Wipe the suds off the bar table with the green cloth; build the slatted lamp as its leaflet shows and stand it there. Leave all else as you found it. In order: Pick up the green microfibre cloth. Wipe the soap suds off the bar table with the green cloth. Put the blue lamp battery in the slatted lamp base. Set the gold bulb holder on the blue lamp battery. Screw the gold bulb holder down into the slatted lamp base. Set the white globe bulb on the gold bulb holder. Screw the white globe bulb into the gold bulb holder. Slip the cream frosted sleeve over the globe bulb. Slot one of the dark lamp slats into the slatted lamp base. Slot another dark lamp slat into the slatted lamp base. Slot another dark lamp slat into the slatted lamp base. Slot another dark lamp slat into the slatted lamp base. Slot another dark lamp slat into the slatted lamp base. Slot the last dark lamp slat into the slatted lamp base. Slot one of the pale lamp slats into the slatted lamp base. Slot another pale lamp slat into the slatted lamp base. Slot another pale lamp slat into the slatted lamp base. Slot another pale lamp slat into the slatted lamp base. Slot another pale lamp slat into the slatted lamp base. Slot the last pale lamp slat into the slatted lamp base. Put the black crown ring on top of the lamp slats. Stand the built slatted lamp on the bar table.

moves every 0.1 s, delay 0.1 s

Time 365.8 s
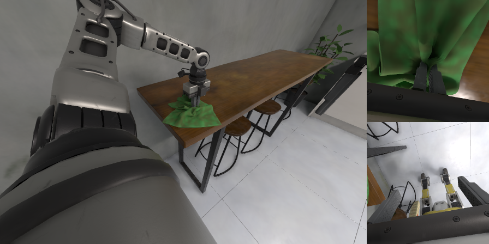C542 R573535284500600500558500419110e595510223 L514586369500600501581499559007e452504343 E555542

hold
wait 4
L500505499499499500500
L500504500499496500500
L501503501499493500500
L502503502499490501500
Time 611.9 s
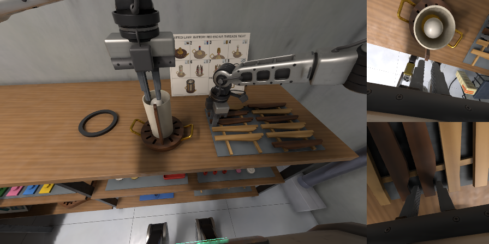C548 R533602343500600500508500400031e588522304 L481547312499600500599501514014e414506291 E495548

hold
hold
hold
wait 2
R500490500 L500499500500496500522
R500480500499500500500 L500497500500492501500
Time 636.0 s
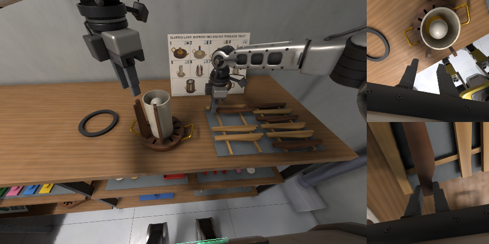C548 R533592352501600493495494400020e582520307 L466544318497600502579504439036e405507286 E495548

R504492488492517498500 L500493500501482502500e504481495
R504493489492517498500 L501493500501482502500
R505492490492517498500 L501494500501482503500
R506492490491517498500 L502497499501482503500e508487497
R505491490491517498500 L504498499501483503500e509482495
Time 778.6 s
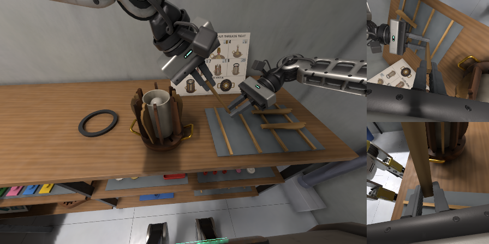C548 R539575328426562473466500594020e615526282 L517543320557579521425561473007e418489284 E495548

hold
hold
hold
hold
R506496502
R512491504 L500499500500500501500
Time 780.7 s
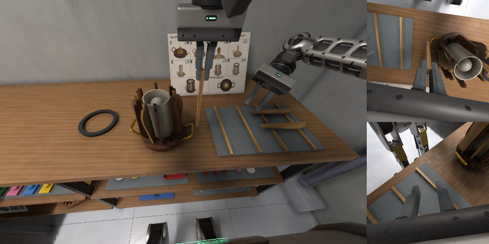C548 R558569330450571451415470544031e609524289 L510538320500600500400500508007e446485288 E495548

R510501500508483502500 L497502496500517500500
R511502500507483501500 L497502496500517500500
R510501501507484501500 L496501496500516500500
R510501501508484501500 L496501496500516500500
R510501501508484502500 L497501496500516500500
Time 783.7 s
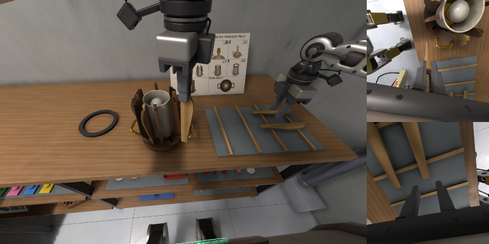C548 R587581335500600499505499400031e621526272 L500543307500600500538499592007e430497293 E495548

R502525501 L496501497500516500500
R500524500 L496501497500516500500e496501499
R500517500e499501500 L496501497500516500500
R500508500 L496501496500516500500
R500502500 L496501497500516500500
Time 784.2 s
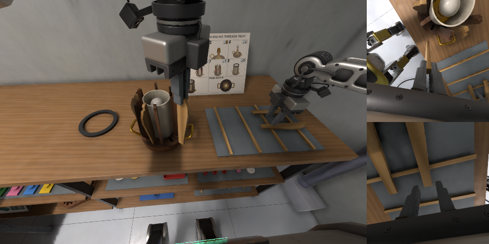C548 R588591335501600500507500400031e621528272 L498544306501600501562499579007e428498293 E495548

L497501499500516500500
L497501500500515501500
L496501502500510501500
L497502503
L497502504
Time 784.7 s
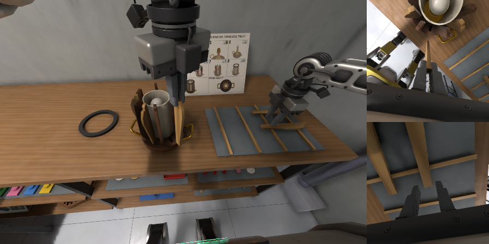C548 R588591335500600500507500400031e621528272 L496544306500600501579500561007e426501294 E495548

L497502504
L497502504
L498502505
L497501505
L497501504
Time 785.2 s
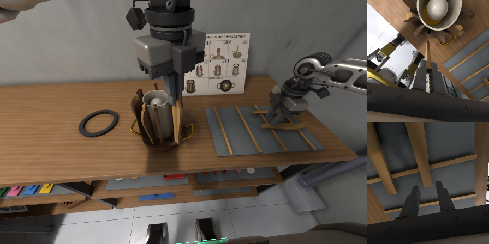C548 R588591335500600500507500400031e621528272 L495545308500600500579500561007e425502294 E495548

L497502503
L497502503
L497502504
L497502504
L497501504
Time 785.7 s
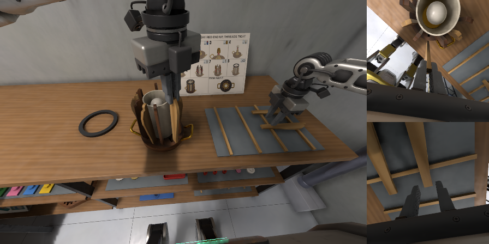C548 R588591335500600500507500400031e621528272 L493547310500600500579500561007e423503294 E495548

L497501504
L496502504
L496503504
L497503504
L498502504
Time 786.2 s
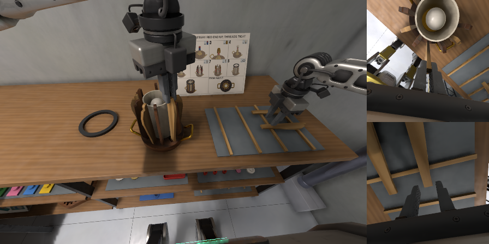C548 R588591335500600500507500400031e621528272 L491548312500600501579500561007e422504294 E495548

L499501502
hold
hold
L498502502
L497503503
L497503504
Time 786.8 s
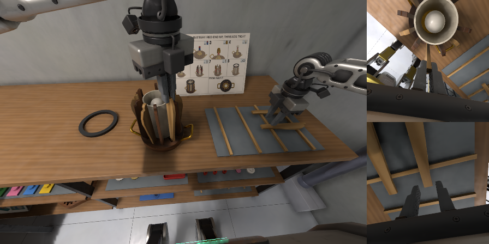C548 R588591335500600500507500400031e621528272 L490549313500600500579500562007e421505294 E495548

L498503504
L498503504
L497502503
L497502503
L498503503
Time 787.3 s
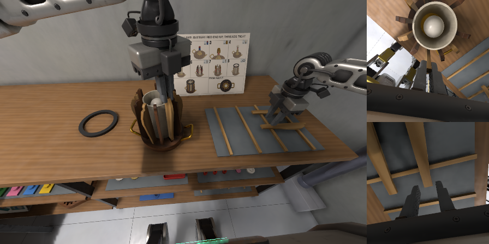C548 R588591335500600500507500400031e621528272 L489550315500600501579500562007e421506294 E495548

L499504502
L500504500
L500503500
L500502500
hold
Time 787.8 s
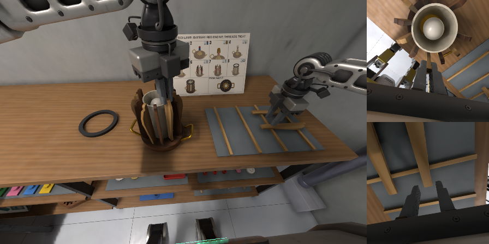C548 R588591335500600500507500400031e621528272 L489552316500600501579500561007e420507294 E495548

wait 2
L500501500
hold
L500502499
L500502499
hold
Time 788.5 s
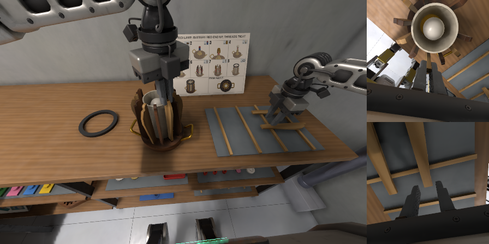C548 R588591335500600500507500400031e621528272 L489553316500600501579500561007e420507294 E495548

hold
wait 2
L499500501
L499501501
L499503500
L500504500
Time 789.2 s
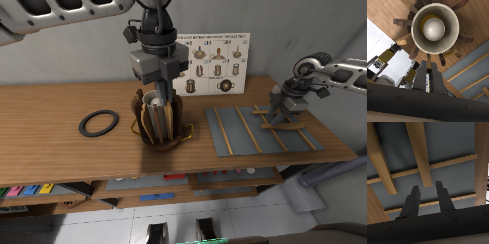C548 R588591335500600500507500400031e621528272 L488553316500600501579500562007e420508294 E495548

L500505500
L500505499
L500505500
L500504500
L500504500
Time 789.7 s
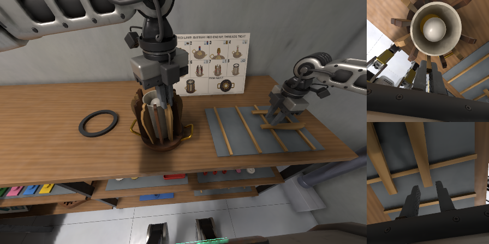C548 R588591335500600500507500400031e621528272 L488556316500600500579500562007e420509294 E495548

L500504500
L500505500
L500505499
L501504499
L500504500
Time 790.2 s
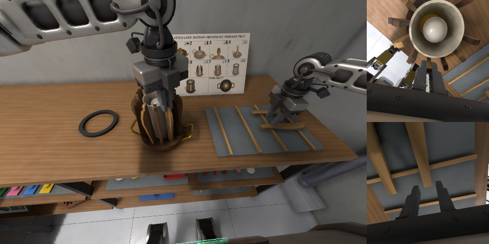C548 R588591335500600500507500400031e621528272 L488558316500600501579500562007e419510295 E495548

L500505500
L500505500
L500505500
L500500500
hold
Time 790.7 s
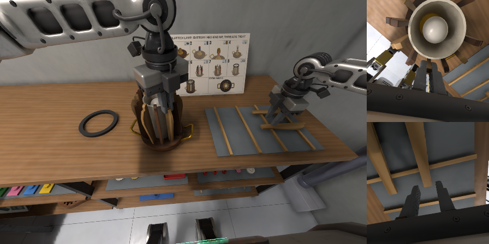C548 R588591335500600500507500400031e621528273 L488560316500600501579500562007e419511295 E495548

hold
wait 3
L500500500500500500515
L500500500500500500507
hold
hold
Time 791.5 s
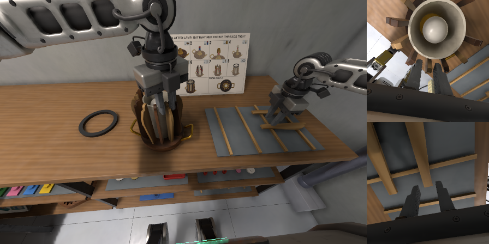C548 R588591335500600500507500400031e621528272 L488560316500600501579500561017e419511295 E495548

hold
hold
R499504500 L499495501
R498508501 L499490501
R498512501 L500483500
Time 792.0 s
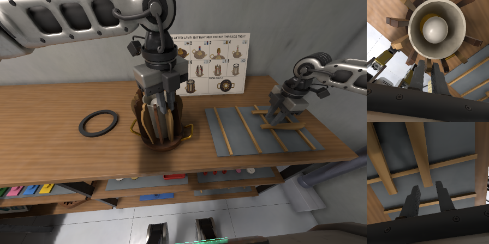C548 R588592335500600500507500400031e621528272 L488559316500600501579500561014e419510295 E495548

R499515502500499501500 L501478499
R499517501 L500474499
R499516500 L500475500
R500513500 L500485500
R500509500
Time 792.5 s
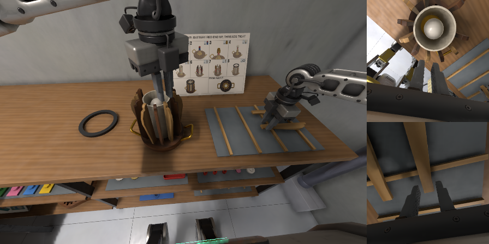C548 R587600336500600500508500400031e620530274 L488547316500600501579499562014e420505293 E495548

R500504501
hold
R500500500
hold
R500500500500500500469
hold
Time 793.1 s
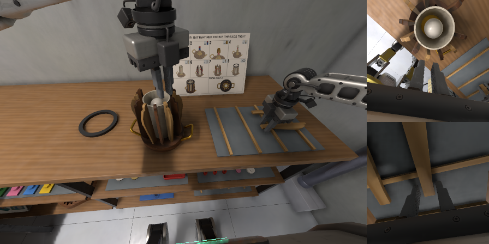C548 R587602336499600500508500400031e620531274 L488546316500600501579500561014e421505293 E495548

hold
hold
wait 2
R500490499 L500498500499496500522
R500481499500501500500 L499497500498492501500
R497477499498505499500 L499496499497488502500
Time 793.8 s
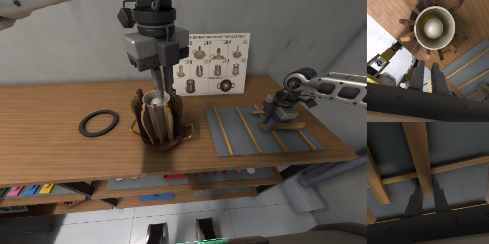C548 R587599336499600500508500400020e621530273 L488546316500600500576500565029e421504293 E495548

R492479498495509499500 L500495498497484503500
R487484497493513498500 L500495499497482503500
R485490495492516498500 L500495499497482503500
R484492496492517498500 L499494499496483502500
R484492497492517498500 L499494499496483502500e504488496
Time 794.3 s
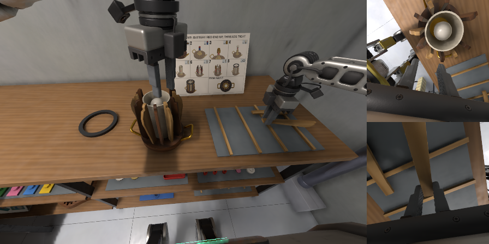C548 R582591334501600491489491401020e618528278 L488543315496600494556507583036e424502293 E495548

R484492497492517499500 L500495499496483502500e504483494
R484492496492517499500 L501495499497482502500
R484492496492517498500 L503495499496482501500
R484492496491517498500 L504496499496483501500
R484492497491517499500e490495511 L505497500496483501500
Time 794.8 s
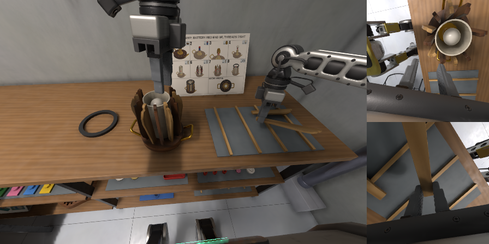C548 R572587332498597474454476414020e612527287 L488540315497599484522516596036e426497292 E495548

R484492496492516499500 L505497499496482501500
R483491496492516498500 L505497499496482500500
R483490497492517498500 L505497499496483500500
R483491497492517498500 L505496500496483499500
R483492496492517499500 L506496499496482499500
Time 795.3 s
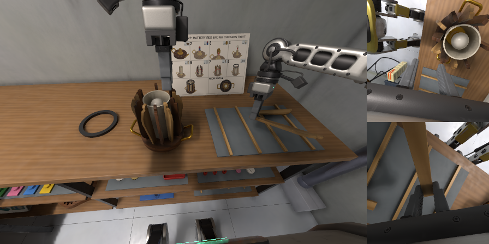C548 R564582330492592462432467435020e608525291 L491539314502597477493523597036e428496292 E495548

R485494496492517499500 L506496499496482499500
R488495497492517498500 L506497499496483499500e499497497
R491497498491517498500 L506497500496483499500
R493498499491517499500 L506496500496483498500
R493499499492517499500 L506496500496482498500
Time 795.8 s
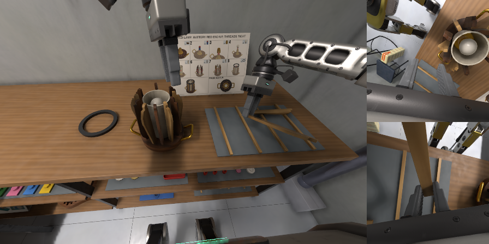C548 R556578328479585452413461470020e605526294 L494536314513595471460532586036e427495291 E495548

R492499499492517498500 L506496499496482498500
R492498499492517498500e500499500 L507497500497483498500
R492498499492516499500 L507497500497483497500e492501498
R493499499492517499500 L506497500497482497500
R493499499492517498500 L506497500497482497500
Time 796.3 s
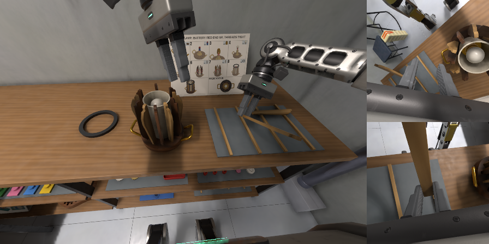C548 R553578328467579448408462501020e605527293 L498535314526592472438538568036e424495290 E495548

R493498500492517498500 L507496501497483497500
R493499500492517499500 L507496501498483497500
R493499500492517499500e504498496 L506496501498482496500
R492499499492517498500 L506496501498482496500
R492498500492517498500 L506498502498483496500
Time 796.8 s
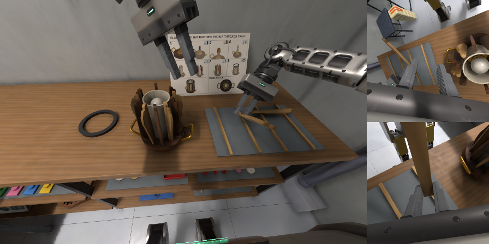C548 R548577328451572450414469540020e607527291 L501533314541589479420546539036e418493287 E495548

R493498500492516499500 L507500502499483496500
R493499500492516499500 L506501502499482496500
R493499500491517499500 L506502503499482496500
R492499501491517499500 L506501503499483496500
R492499502492517498500 L507500503500483496500
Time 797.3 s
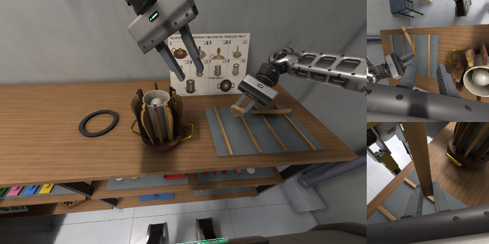C548 R544577328440567456428479566020e610528289 L505533315552585492416552513036e414492284 E495548

R493499501492517498500 L506501503500482496500
R493499501492517499500 L505501503500482496500
R493500501492517499500 L505501503501483496500
R494500501492516498500 L506501502501484496500
R495499501494513499500 L504501502501486497500
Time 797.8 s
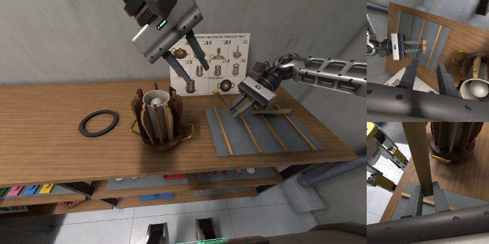C548 R540576328429563467453493588020e614528284 L508533317558581510420559485036e412487279 E495548

R496498501496510499500 L502500501501490498500
L501500501500495498500
R500500500499501500500
hold
hold
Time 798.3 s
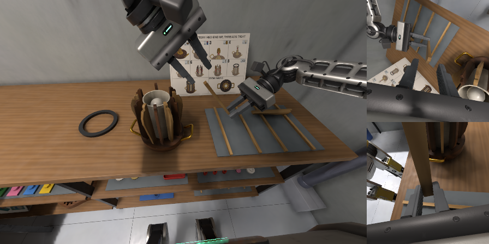C548 R539576329426562474467500594020e615528282 L509534318559578520426562474036e412483276 E495548

L501503501500500501500
L503508503
L506512506500500501500
L508515507
L510516506
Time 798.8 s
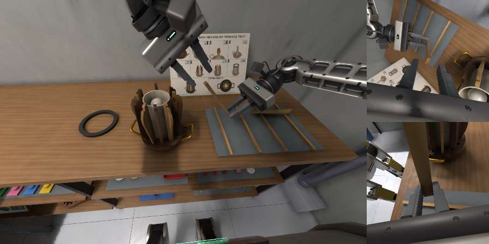C548 R539576329426562474467500594020e615528282 L511537319558579520425561474036e415484279 E495548

L511515504
L509512502
L506509502
L503505501
hold
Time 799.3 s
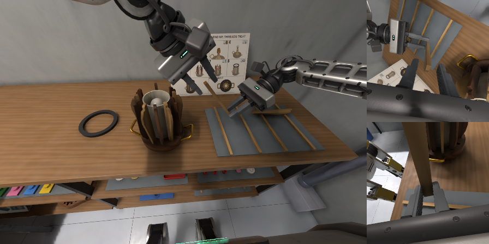C548 R539576329426562474467500594020e615528282 L516544321558579520425561474036e419485282 E495548

hold
hold
L500500500500500500464
hold
hold
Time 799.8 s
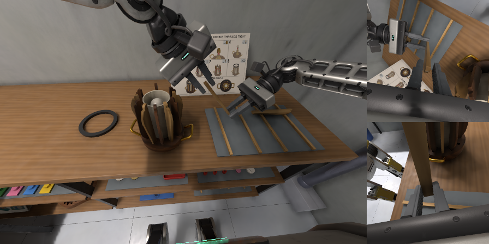C548 R539576329426562474467500594020e615528282 L516544321558579520425561474007e419485282 E495548

hold
hold
hold
R500500500500500500514
R500500500500500500511
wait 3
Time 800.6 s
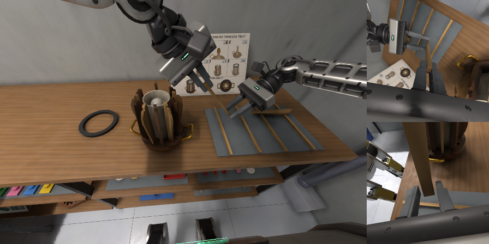C548 R539576329426562474467500594031e615528282 L516544321558579520425561474007e419485282 E495548

hold
R505495502
R512489503 L500499501500500502500
R517485505 L499498504499502508500
R519485506501499500500 L498497507498504513500
R516491506503494501500 L498497508496505516500
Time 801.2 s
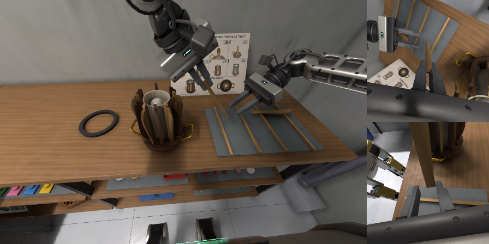C548 R544571330426562474466500594031e616527281 L515544322552584518420555475007e421485283 E495548

R511497505506487501500 L498496508496505517500
R509500504508484501500 L498495508496505517500
R509501504508483501500 L497495508497505517500
R509501504507483502500 L497495508497505517500
R508500504508484502500e489497513 L497495508496505517500
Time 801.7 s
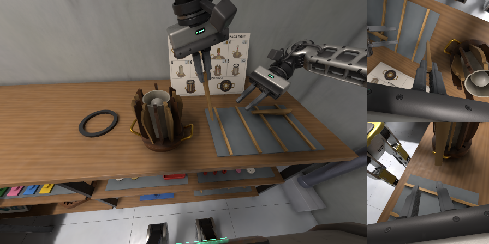C548 R551570333433564462442486580031e612527287 L513541327521598506404522481007e441484286 E495548

R509500504508484501500 L498495508496505517500
R509500504508484501500 L497495509497506516500
R509501504508484502500 L494497512499509510500
R509501504508484501500 L490501517500512503500
R509501504508484501500 L485503524500513500500
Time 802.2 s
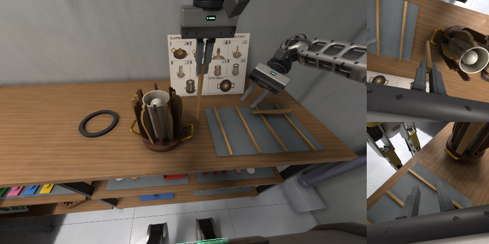C548 R555570335443568454423475559031e607526291 L511539332499600501400499493007e454486288 E495548

R509501505508484501500 L482505528500513500500
R509502505507483501500 L481505530500513500500
R509501505507483501500 L480505530500514500500
R509501505508484502500 L479505527501514500500
R509501505508484502500 L477506523501514500500
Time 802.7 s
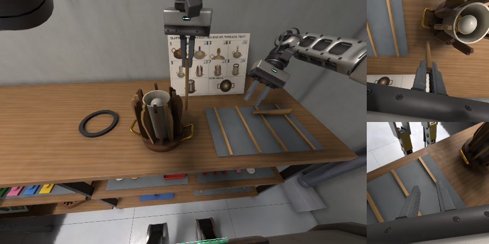C548 R560571338456574449410466528031e602526296 L501542347500600500402500519007e455494292 E495548

R510500504508484501500 L474505519500513500500
R509500505508484501500 L473506512500512500500
R510501506508484502500 L478508495501508501500
R510501506508484502500 L485510478e463484493
R510502505508483501500 L489511473
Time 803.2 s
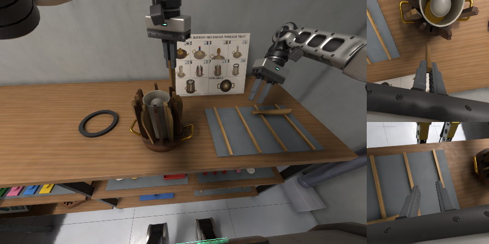C548 R566571341471581449408461491031e598525299 L488546350499600501407499538007e442495293 E495548

R509503505508484501500 L491513477
R509504507508484501500 L494513485
R509505507508484501500 L497511491
R509505507508484501500 L499506496
R509505506508484502500e501495499 L500502499499500500500
